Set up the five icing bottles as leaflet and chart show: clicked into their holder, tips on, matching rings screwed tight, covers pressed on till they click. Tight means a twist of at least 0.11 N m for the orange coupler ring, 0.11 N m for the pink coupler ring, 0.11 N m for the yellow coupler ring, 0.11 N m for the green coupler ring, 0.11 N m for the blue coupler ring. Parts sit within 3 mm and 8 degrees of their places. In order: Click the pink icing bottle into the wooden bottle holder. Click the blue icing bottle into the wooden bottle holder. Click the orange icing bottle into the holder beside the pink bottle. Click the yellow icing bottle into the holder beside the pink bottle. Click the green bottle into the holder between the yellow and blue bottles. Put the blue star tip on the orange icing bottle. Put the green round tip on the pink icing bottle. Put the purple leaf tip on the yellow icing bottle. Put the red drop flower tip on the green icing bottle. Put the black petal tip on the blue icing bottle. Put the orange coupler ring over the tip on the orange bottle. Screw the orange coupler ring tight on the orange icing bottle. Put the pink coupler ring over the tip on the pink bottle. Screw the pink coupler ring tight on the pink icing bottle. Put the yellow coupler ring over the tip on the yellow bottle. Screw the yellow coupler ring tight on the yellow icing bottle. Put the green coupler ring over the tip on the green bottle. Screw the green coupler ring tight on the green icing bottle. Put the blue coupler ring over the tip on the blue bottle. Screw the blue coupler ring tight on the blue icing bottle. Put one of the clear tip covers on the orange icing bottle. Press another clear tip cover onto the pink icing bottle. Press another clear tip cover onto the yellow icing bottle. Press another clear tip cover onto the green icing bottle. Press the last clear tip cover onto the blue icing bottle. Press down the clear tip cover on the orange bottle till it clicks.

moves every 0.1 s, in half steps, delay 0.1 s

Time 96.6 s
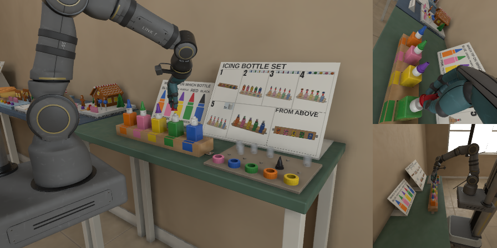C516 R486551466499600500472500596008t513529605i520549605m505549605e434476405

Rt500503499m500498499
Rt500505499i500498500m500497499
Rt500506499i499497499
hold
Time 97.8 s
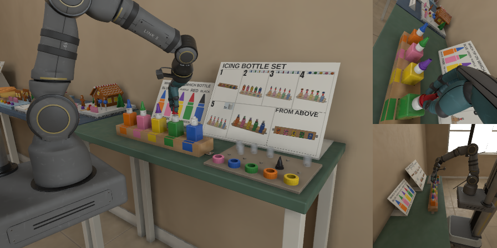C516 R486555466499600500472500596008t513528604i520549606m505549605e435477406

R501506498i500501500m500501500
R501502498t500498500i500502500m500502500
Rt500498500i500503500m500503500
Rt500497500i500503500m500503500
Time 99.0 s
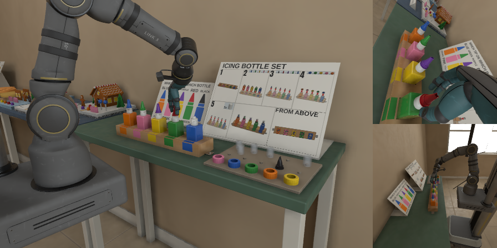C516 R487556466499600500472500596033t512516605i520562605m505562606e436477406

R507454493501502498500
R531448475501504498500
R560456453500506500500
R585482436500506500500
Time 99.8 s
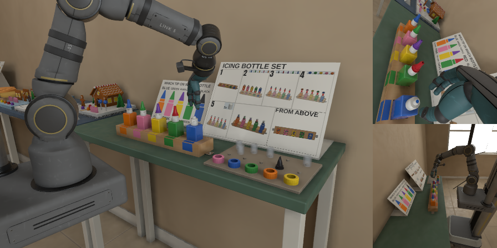C516 R505550452500600500477500597034t512516605i520562605m505562606e442478405

R598542424500508500500
R597544425500506500500
R597544425500506500500
R597544425501508498500
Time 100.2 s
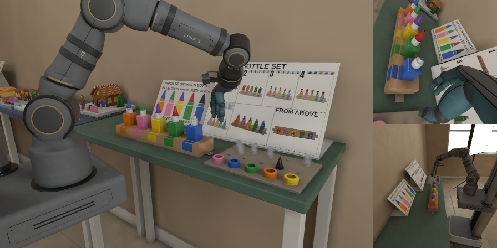C516 R522557439500600500481500598034t512516605i520562605m505562606e455485405

R597542425501508498500
R597542425499508497500
R596544427498508499500
R596544427498508499500
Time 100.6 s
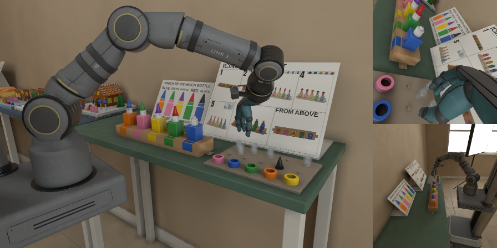C516 R539564426500600500485500599034t512516605i520562605m505562606e468496402

R592542429500508500500
R577534441
R560526456501504498500
R536518474
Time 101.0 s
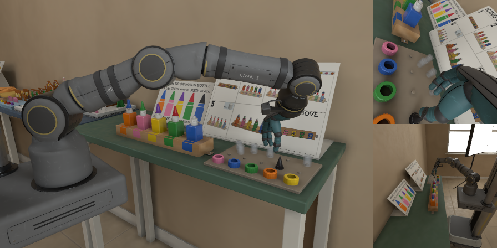C516 R553571414499600500489500599034t512516605i520562605m505562606e481516396

R519510486
hold
hold
hold
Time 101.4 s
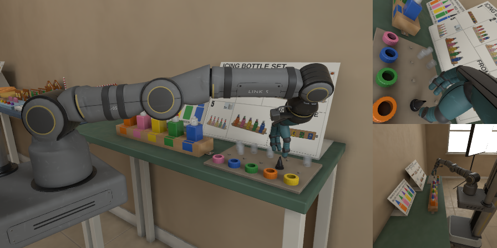C516 R557573412500600500490500599034t512516605i520562605m505562606e485532392

hold
R500514500
R500530500t500504500i500497500m500497500
R502544501t500506500i500495500m500494500
R501544503t500506500i500495500
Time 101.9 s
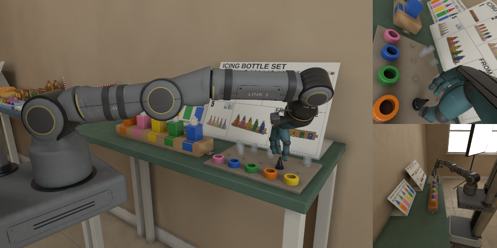C516 R557575412500600500490500599033t513517605i520562605m505562606e485532392

R501530503t500502500i500499500m500499500
Rt500506499i499497500m500497499
R500502500t500501500i500498500m500498500
Rt500503499m500497499
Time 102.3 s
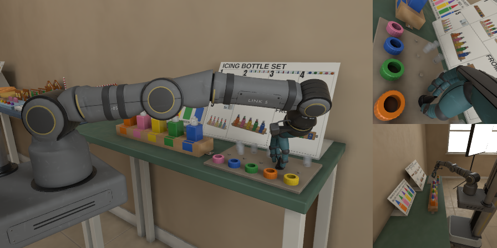C516 R557581412500600500490500599021t513524604i520557605m505557605e485532393

Rt500501500i500498500m500498500
Rt500504500i500495500m500495500
Ri500495500
Rt500503500i500495500m500495500
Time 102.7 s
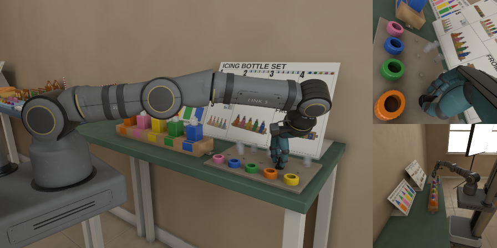C516 R557581412500600500490500599014t513526604i520553605m505553605e485532393

Rt500501500i500499500m500499500
Rt500505499i499497499m500498499
Rt501510497i499495498m500496498
Rt501510497m500495498
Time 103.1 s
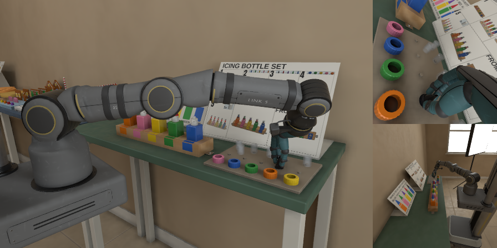C516 R557581412500600500490500599009t513529604i520550605m505550605e485532393

hold
hold
Ri499495499
hold
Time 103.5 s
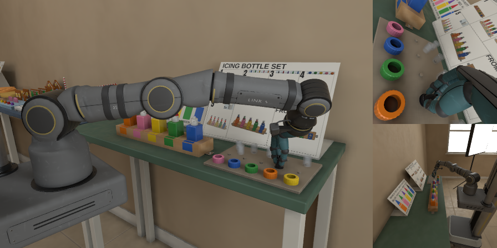C516 R557581412500600500490500599006t513530604i520549605m505548604e485532393

hold
hold
R491482506
R480464516
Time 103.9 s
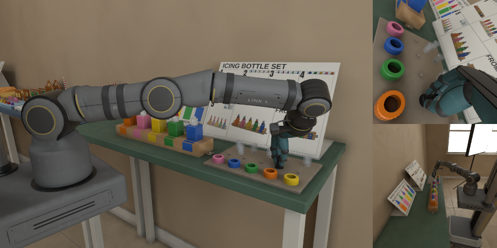C516 R557581412500600500490500599006t513530604i520549605m505548604e485532393

R456448533499500502500
R435446551e447362540
R415448564e431360546
R406450570
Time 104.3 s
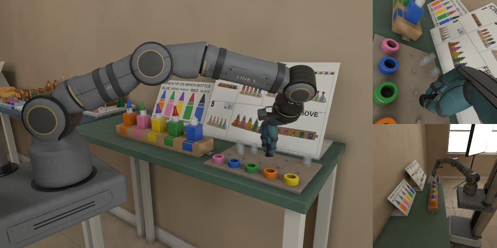C516 R551574416500600500490500599006t513530604i520549605m505548605e480514396

R402452572
R402452572
R404452573
R404452573
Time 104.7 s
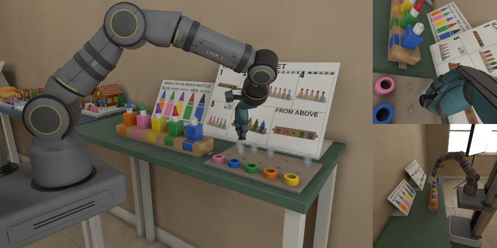C516 R535565428500600500490500600006t513530604i520549605m505548605e467494403

R404452573
R405452571
R407456573
R408460571
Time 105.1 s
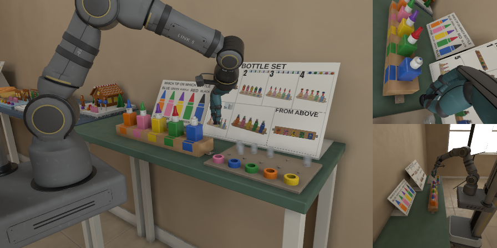C516 R517556442500600500490500599006t513530604i520549605m505548605e452483405

R419472561
R434484550
R460494531
hold
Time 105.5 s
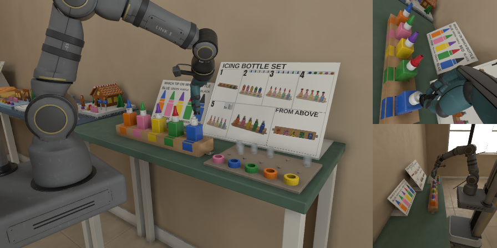C516 R503552453500600500490500599006t513530604i520549605m505548605e440478405

Ri499494498
R500500500
hold
hold
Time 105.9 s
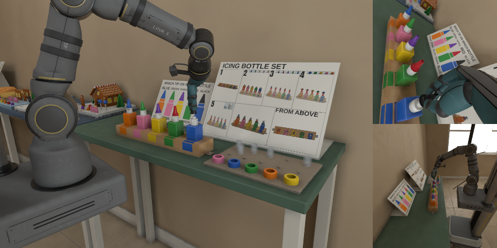C516 R502552454500600500490500599006t513530604i520549605m505548605e438477405

R503506499
R504514498
R504520498
R504522498t501506498i499496498m500497499
R503516499t500502500i500498500m500499500
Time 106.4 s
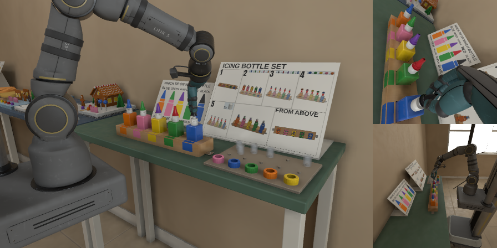C516 R502553454500600500490500599006t513530604i520549605m505548605e439477405

Rt500499500i500501500m500501500
R500504500t500499500i500501500
Rt500499500i500502500m500503500
Rt500498500i500503500m500503500
